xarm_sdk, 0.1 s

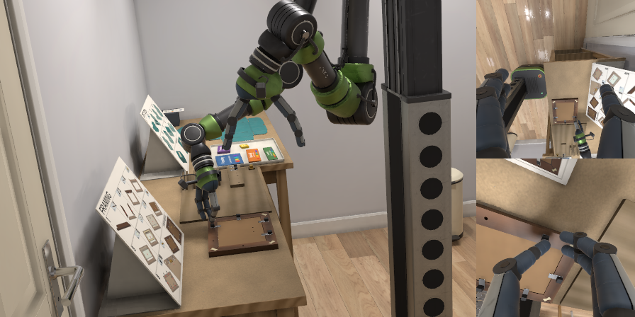R 502 -8 848, 5 0 -100, 43 -90 3, 14, tips 0 -16 145, 12 14 146, -12 15 146. L 358 497 1192, 2 2 -100, 99 -14 2, 126, tips 0 75 145, 12 -74 147, -12 -74 147. Base. Camera 447 1669 1502, -3 -96 -28, -99 6 -11
right.set_servo_cartesian([501.9, -8.1, 848.3, 178.6, -2.4, 25.8])
right.set_gripper_position(94)
right.move_thumb(0.0, -16.3, 145.1)
right.move_index(11.5, 14.3, 146.0)
right.move_middle(-11.5, 15.3, 146.2)
left.set_servo_cartesian([358.2, 497.3, 1191.6, 179.0, -1.2, 82.0])
left.set_gripper_position(850)
left.move_thumb(0.0, 75.2, 145.4)
left.move_index(11.5, -74.1, 146.5)
left.move_middle(-11.5, -74.1, 146.5)
base.move(0.0, 0.0, 0.0)

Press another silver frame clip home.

right.set_servo_cartesian([502.0, -7.7, 847.3, 178.6, -2.4, 25.8])
right.set_gripper_position(93)
right.move_thumb(0.0, -15.5, 145.0)
right.move_index(11.5, 14.5, 146.0)
right.move_middle(-11.5, 14.8, 146.2)
left.set_servo_cartesian([358.2, 497.2, 1191.7, 179.0, -1.2, 82.0])
base.move(0.0, 0.1, 0.0)
